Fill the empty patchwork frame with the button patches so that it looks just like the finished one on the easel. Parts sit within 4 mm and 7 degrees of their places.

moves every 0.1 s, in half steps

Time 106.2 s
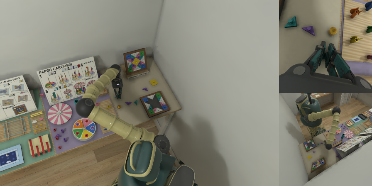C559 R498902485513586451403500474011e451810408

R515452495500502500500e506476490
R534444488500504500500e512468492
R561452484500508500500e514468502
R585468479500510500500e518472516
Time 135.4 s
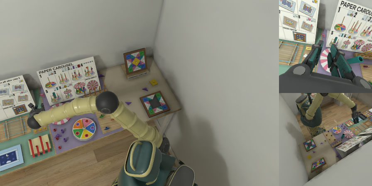C559 R369855427478567571596500529025e485756389

hold
R500500500
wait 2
R500500500
R497510508
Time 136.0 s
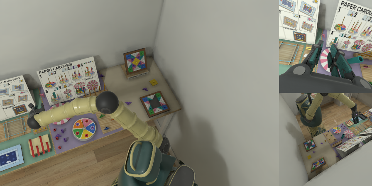C559 R369855427478567571595500530025e485756389

R493524517
R486544531503500501500
R480558543
R471570551503500501500e454546515
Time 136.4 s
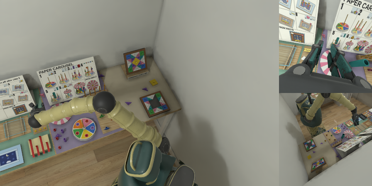C559 R366863433478566572596500530025e480761392

R467580562503502501500e446554517
R466580563
R464572564503500501500
R469564566503502501500
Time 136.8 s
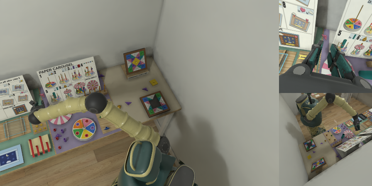C559 R358880447479565573596499528025e469774398

R472558562501502502500
R476548560501502502500
R478538557501504502500
R481528553501504502500
